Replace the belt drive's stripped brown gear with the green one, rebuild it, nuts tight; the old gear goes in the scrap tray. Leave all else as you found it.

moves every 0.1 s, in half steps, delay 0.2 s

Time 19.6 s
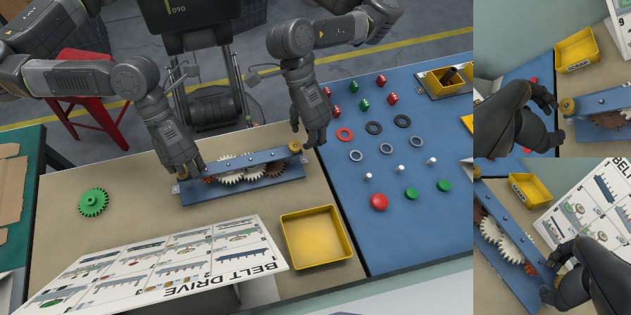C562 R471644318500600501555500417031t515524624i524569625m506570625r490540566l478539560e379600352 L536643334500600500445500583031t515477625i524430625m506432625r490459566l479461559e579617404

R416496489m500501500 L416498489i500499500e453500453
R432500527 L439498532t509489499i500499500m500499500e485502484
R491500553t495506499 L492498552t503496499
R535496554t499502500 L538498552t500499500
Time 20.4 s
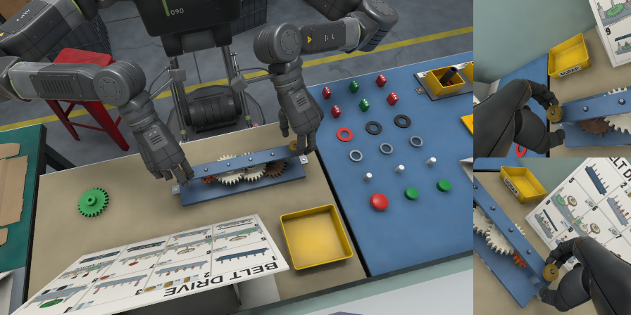C562 R465644320501600500555500416038t514524624i524573625m506579627r490540566l478539560e371600355 L530643336500600499445501583039t515476624i526419626m507425626r490459566l479461559e577618401

R484504457m500498500 L484500454i500504499m500499500
R470504465i500502500 L472502464i500500501
R475500484i500501500 L476500483i501499501
R490496500m500501500
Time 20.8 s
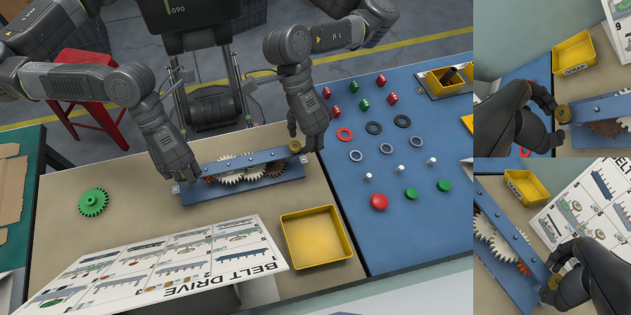C562 R465644316500600501555501417031t515524624i524570625m507570625r490540566l478539560e374601354 L531644332500600501445500583032t515477624i524430625m506430625r490459566l479461559e576618401

hold
hold
hold
hold
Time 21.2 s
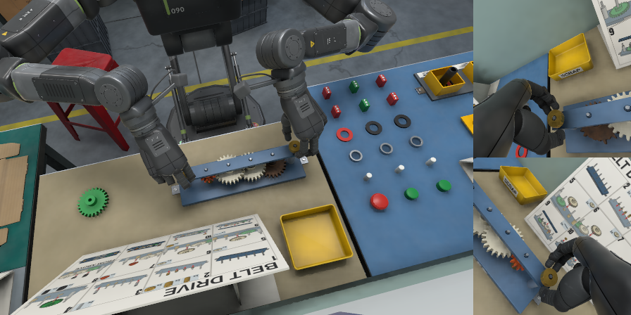C562 R464644316500600501555500417032t515524624i524570625m507570625r490540566l478539560e373601354 L530644332500600500445500583032t515477624i524430626m506430625r490459566l479461559e576618400

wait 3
Rt500503500i500497500m500496500 L500498500t500497500i500505499m500503500
R500496500t500504500i500496500m500495500 L499500498t500496500i500507499m500504500
R499496498t500504500i500496500m500495500 L496500498m500504500
Rt500504500i500496500m500495500 Lt500497500i499499500m500504500
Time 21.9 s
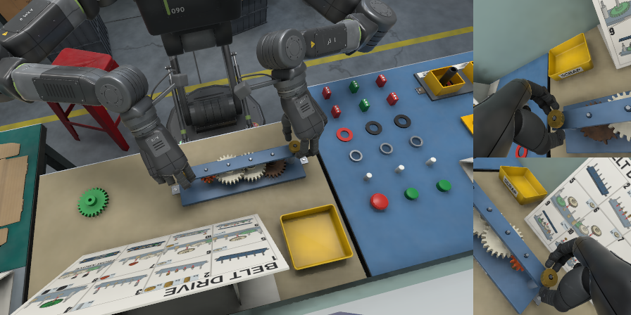C562 R464644316500600501555501417031t515524624i524570625m507570625r490540566l478539560e373601354 L530644332500600500445500583031t515476624i524430626m506430625r490459566l479461559e576618400

Rt500499500i500496500m499500500 Lt500499500i499501500m500501500
Rt500502499i500499500m500498499 Lt501492498i499504499m500503498r500500499l500500499
R500496503t500510498i499497499m500496498r500500499l501500498 L498496501t501489498i499507499m500505498r500500497l500500497
R500494503t501516496i499495498m500493497r500500497 L498494501
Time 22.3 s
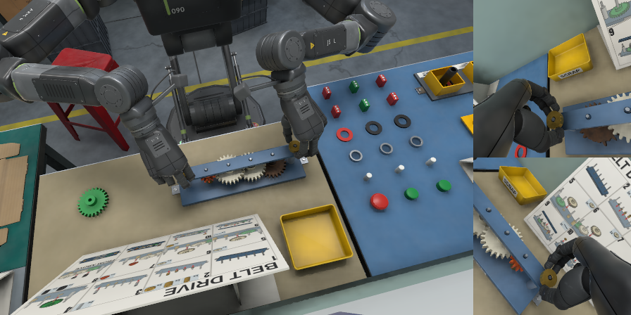C562 R464644316500600501555501417025t515526625i524566625m506566626r490540566l478539560e373601354 L530644331500600500445500583026t515474624i524433625m506433625r490459566l479461559e575618400

R500490503t501512497m500494498l501500497 L498490501t502490498i499507499m500506499r500500497
R500490503t501512497r500500497 L498490501m500506498r500500497l501499498
R498490501i499494499m500493498r500500497l501500497 L498488501t502488497i499507498m500507498l501499498
R498488501r500500497 L498484501t502486496i499508497m500508497r500500497l500499498
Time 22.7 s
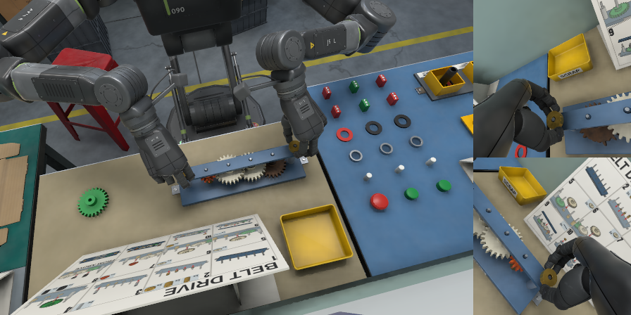C562 R464643316500600501555501417023t515528624i524565625m507565625r490540563l479539557e373601354 L529644331500600501445500583023t515472624i524434626m506434625r490459562l479460556e575618399

R498468501m499493498r500500497l500500498 L497464502t502484495i499509497l500500498e502476496
R502454509t501513497i499494498r500500497l500500498 L495452509t502487496i499507498m500507497r500499497l500500498e508458497
R504468538t501514496l500500498 L480468533t501489497i499506499m500506498l500500498e511450501
R506502569t501516496i499493498m500492497r499501498l500501498 L465502560500500500500t501490497m499505498l500499498e516452508
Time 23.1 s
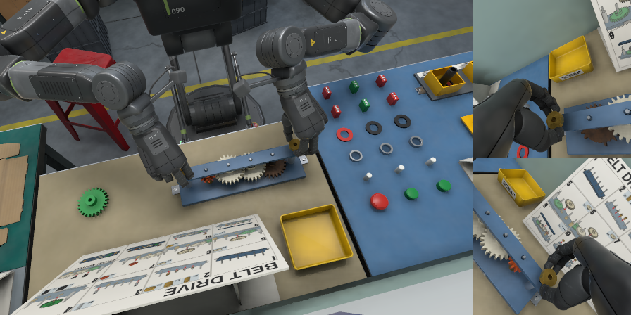C562 R464641316500600501555501417023t515527624i524565625m506565625r491540560l479539555e373599354 L529641331500600500445500583022t515472624i524435625m506434625r490459559l479459554e575616399

R505532588 L458530576r499499498e516458511
R506550589i499492498l500501499 L459546578t501488497i499507498m500506498l500499499e511476507
R505566582r500501499l500501499 L464562571t501486496r499499499e502508503
R506576569 L468576560t501484495i499508497m500507497e496534501
